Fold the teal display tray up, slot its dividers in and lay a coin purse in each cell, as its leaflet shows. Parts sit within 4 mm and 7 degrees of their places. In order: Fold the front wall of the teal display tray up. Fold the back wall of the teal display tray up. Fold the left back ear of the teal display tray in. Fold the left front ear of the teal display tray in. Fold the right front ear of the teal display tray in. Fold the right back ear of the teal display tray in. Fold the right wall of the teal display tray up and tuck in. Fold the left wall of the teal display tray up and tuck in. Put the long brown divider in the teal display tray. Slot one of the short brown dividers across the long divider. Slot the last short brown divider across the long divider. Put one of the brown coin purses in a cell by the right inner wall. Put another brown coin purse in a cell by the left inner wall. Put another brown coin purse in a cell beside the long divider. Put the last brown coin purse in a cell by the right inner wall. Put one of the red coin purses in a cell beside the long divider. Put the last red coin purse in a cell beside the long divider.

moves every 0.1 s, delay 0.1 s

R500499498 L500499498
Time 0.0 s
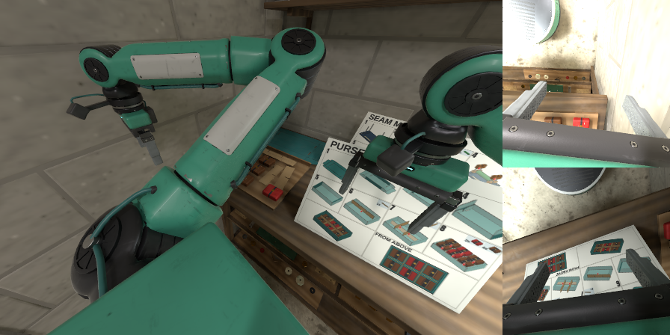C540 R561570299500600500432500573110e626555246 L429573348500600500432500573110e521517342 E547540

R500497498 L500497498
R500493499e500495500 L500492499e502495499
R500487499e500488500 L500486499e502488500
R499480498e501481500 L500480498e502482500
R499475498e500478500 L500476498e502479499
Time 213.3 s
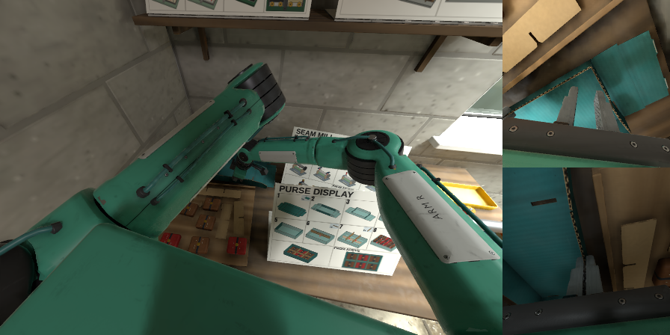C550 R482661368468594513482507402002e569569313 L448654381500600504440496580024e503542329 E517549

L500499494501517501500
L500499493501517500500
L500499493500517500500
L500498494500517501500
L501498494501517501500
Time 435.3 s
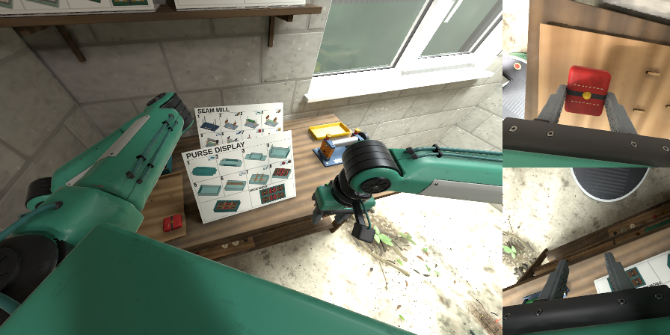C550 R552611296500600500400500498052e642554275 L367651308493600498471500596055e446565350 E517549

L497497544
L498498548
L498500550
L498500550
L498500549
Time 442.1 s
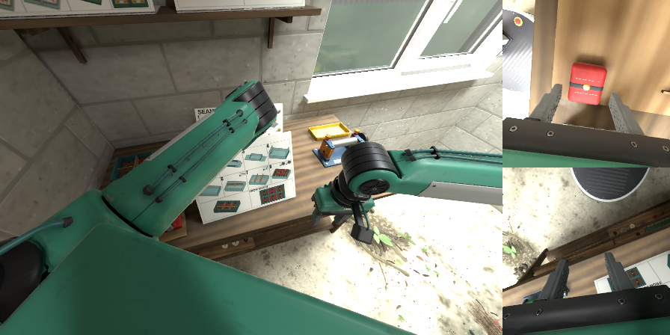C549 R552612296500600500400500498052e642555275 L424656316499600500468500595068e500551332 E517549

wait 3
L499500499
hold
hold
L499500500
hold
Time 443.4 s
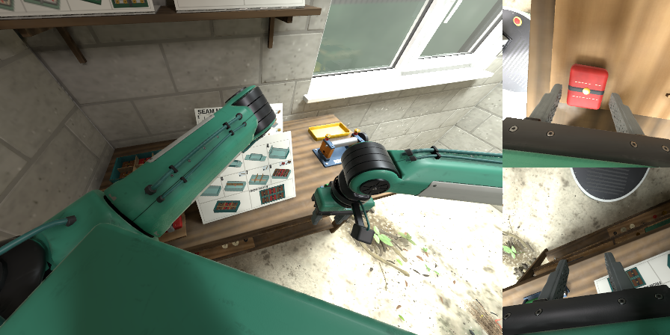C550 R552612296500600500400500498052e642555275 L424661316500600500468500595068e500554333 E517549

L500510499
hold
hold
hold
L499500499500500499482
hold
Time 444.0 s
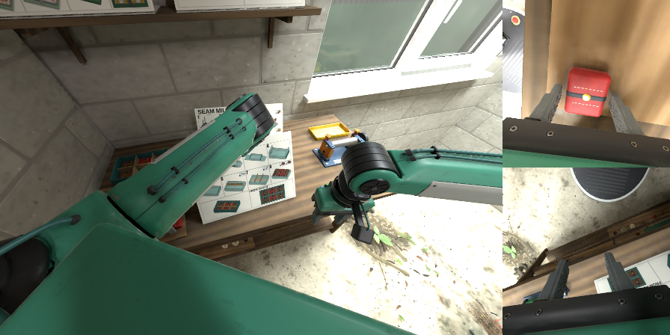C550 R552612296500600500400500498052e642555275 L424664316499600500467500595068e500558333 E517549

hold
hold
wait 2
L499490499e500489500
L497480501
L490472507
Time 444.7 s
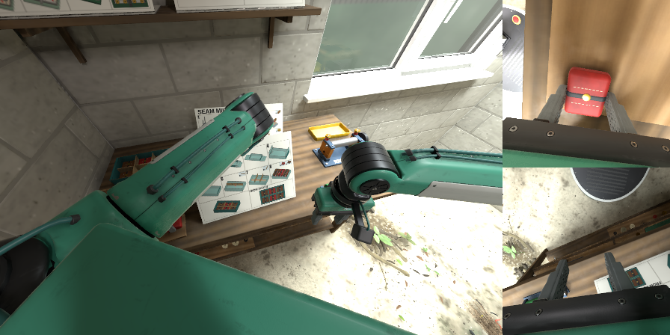C550 R552612296500600500400500498052e642555275 L424663316500600500467500595055e499557333 E517549

L482472514
L475480523500501500500
L472490528e477490512
L470495530
L470495530
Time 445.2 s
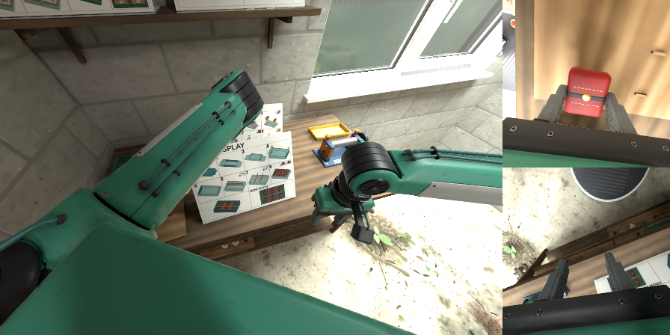C550 R552612296500600500400500498052e642555275 L414652326500600500468500595055e491547337 E517549

L471496530
L472498532501501501500
L472500534
L471501534
L472501534e474505509
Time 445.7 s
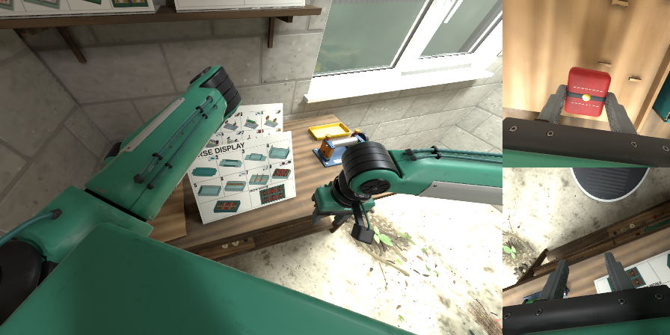C550 R552612296500600500400500498052e642555275 L399651343500600500469500595055e479548343 E517549

L472500534500501500500
L472499534
L472499533
L472500533
L472500533501501500500
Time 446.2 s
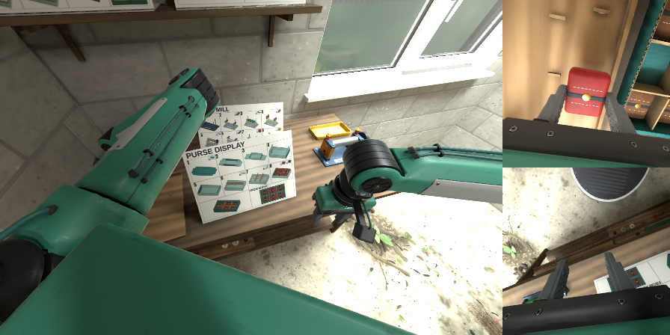C550 R552611296500600500400500498052e642554275 L385650361500600499470501595055e465551348 E517549

L471500533
L473500532
L479501525
L486502517
L489503512
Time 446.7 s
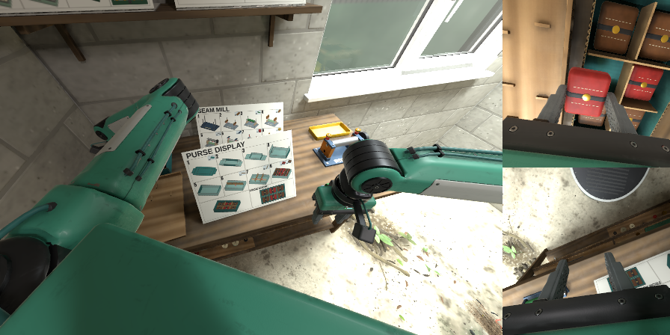C550 R552611296500600500400500498052e642554274 L372651377500600499471501596055e451557350 E517549

L490503510501501500500
L494501506
hold
hold
L501498499500500501500
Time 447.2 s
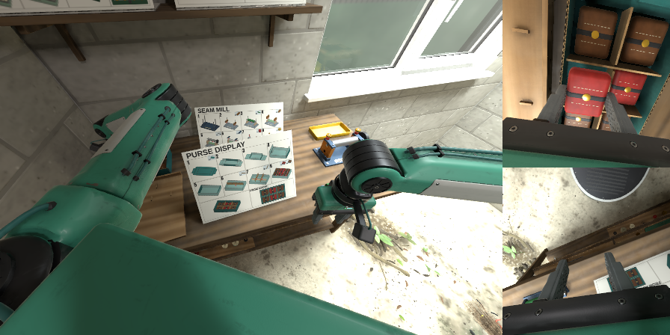C550 R552611296500600500400500498052e642554274 L367653383500600500472500596055e446560350 E517549

hold
hold
hold
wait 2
L501498498
hold
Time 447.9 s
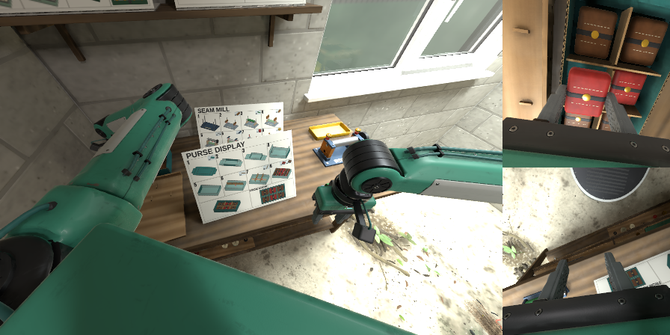C550 R552611296500600500400500498052e642554274 L367653383500600500472500596055e446560350 E517549

hold
hold
L501503499
L501507499
L501509498
L501508498
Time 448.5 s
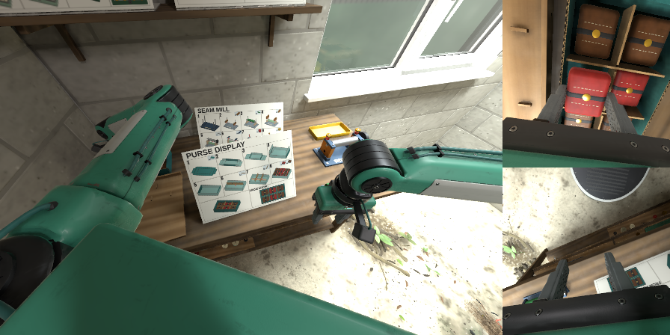C550 R552611296500600500400500498052e642554275 L367655383500600500472500596055e446561350 E517549

hold
L500500499
L500499499
hold
L501499499500500500514
L501499499500500500513
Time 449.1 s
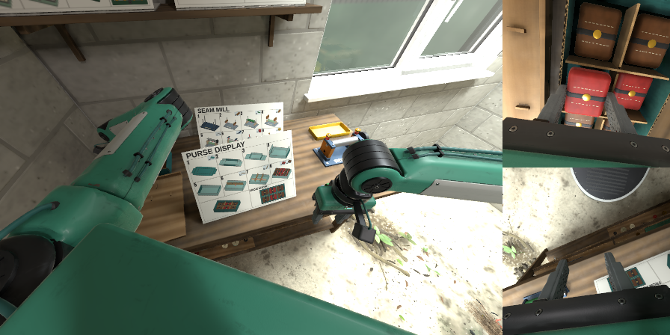C550 R552611296500600500400500498052e642554275 L367657382500600500472500596055e445563350 E517549

hold
L500499499
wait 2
L497494500
L492490501
L482492503
L473496505
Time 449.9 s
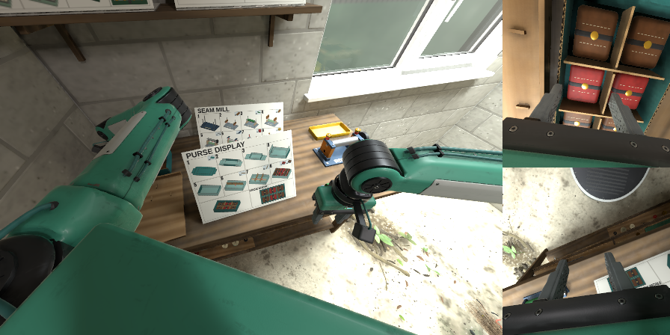C550 R552611296500600500400500498052e642554274 L365655383500600500472500596068e444562350 E517549

L470499507
L471500508
L478505505
L486509503
L494511501
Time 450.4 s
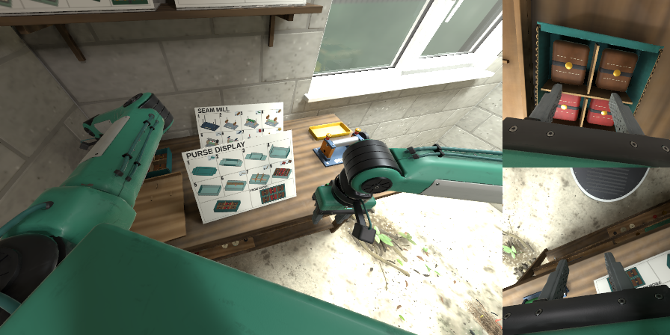C550 R552611296500600500400500498052e643554274 L352655387500600500472500596068e430566349 E517549

L498510499
L501509499
L501508499
L500505499
hold
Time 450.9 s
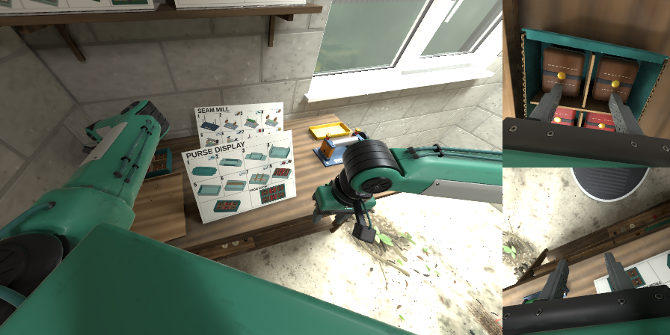C550 R552611296500600500400500498052e642554274 L350661387500600500472500596068e427571348 E517549

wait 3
L501498499
hold
L501497499
hold
hold
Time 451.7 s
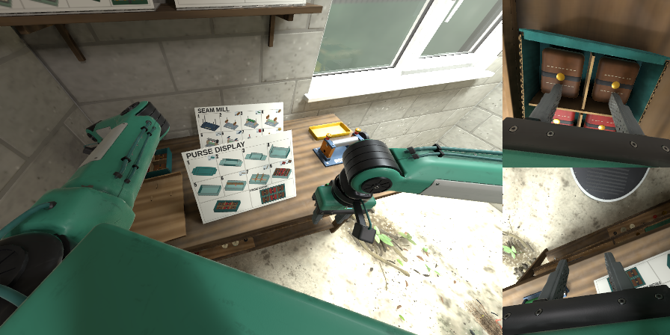C550 R552611296500600500400500498052e642554274 L350662387500600500472500596068e427571348 E517549

hold
L501500499
L501502498
L501502498
L500502498
hold
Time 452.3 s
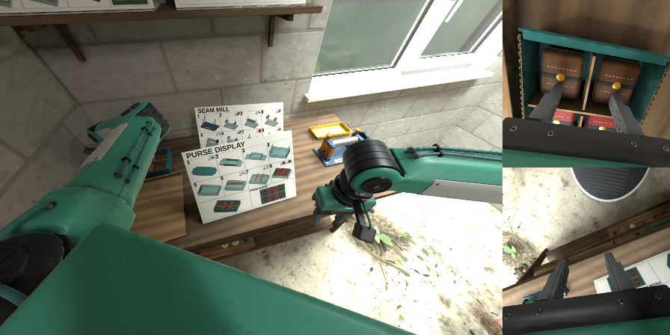C550 R552611296500600500400500498052e642554274 L350663387500600500472500596068e427571348 E517549

hold
hold
L499500498
hold
L498500498
hold
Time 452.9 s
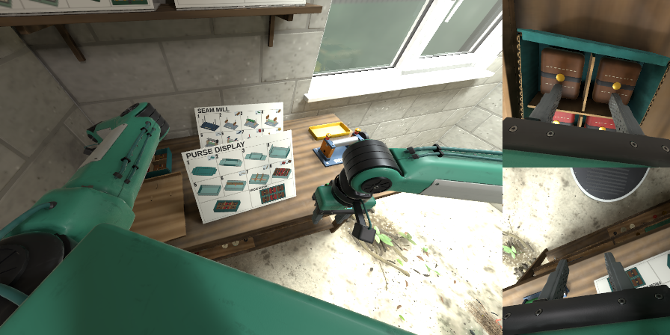C550 R552611296500600500400500498052e642554275 L349663387500600500472500596068e426572348 E517549

hold
hold
hold
L499500498
L498500498
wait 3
L500496498
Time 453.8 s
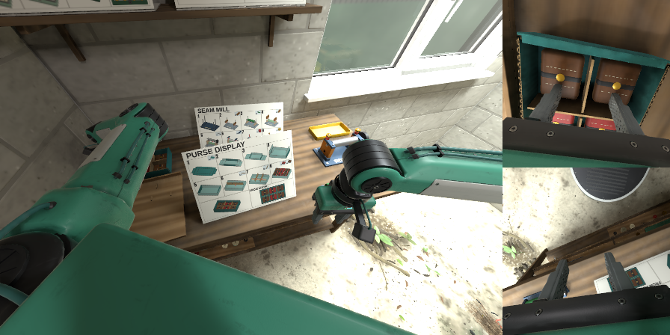C550 R552611296500600500400500498052e642554275 L349663387500600500472500596068e426572348 E517549

L500491498
L500485499
L500481499
L501479499
L502479498
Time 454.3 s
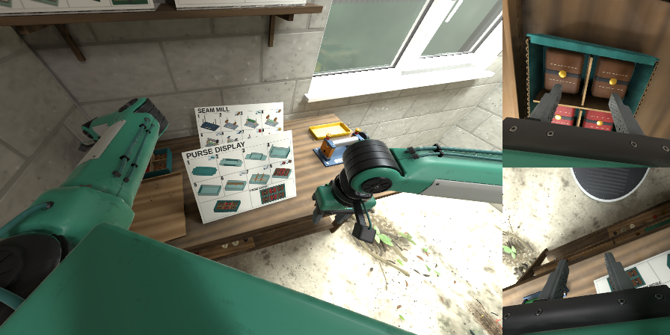C550 R552611296500600500400500498052e642554274 L349657387500600500472500596068e427569349 E517549

L502475496
L503471493
L504469492
L505469490
L507470486
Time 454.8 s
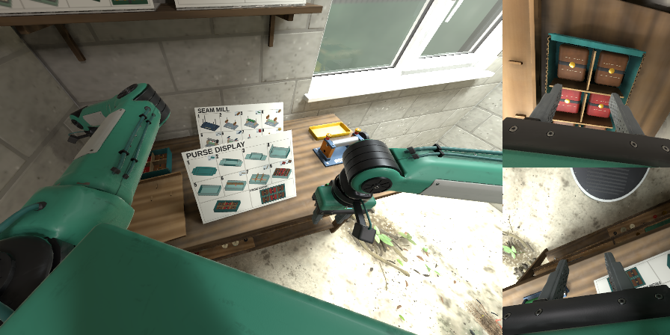C550 R552611296500600500400500498052e642554274 L350643385500600500472500596068e431560350 E517549

L508472482
L508473480e513477500
L507474481
L505483487
L502494494
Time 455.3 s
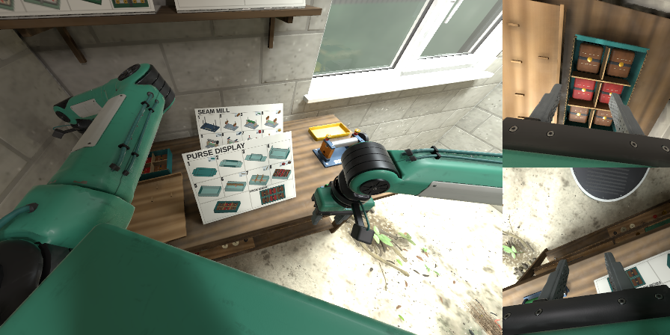C550 R552612296500600500400500498052e642555275 L353631376500600501472499596068e438549350 E517549

hold
hold
hold
hold
hold
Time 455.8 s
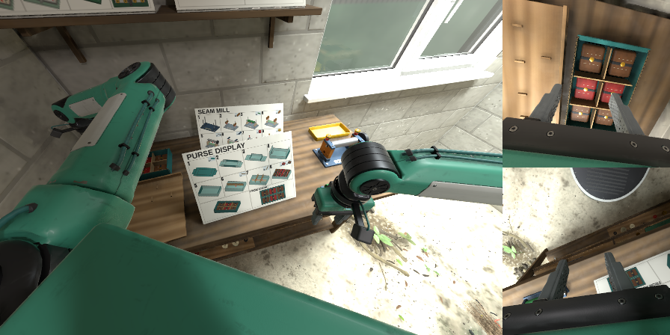C550 R552612296500600500400500498052e642555275 L353631376500600500472500596068e439548350 E517549

L501499498
hold
hold
hold
hold
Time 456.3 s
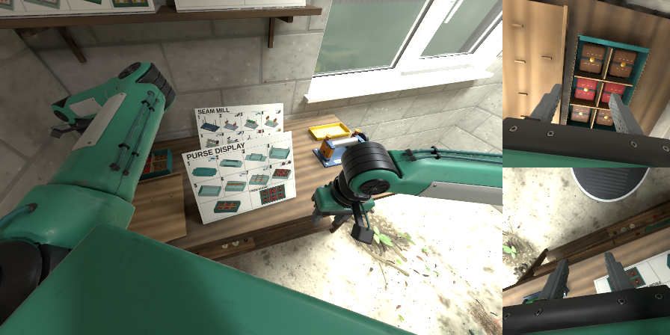C550 R552612296500600500400500498052e642555275 L353631376500600500472500596068e439548350 E517549

hold
hold
hold
hold
hold
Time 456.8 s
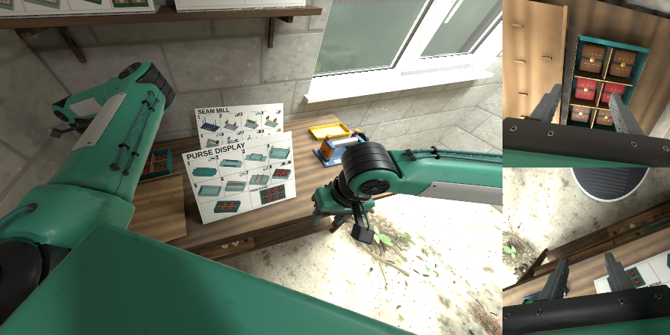C550 R552612296500600500400500498052e642555275 L353631376500600500472500596068e439548350 E517549

done
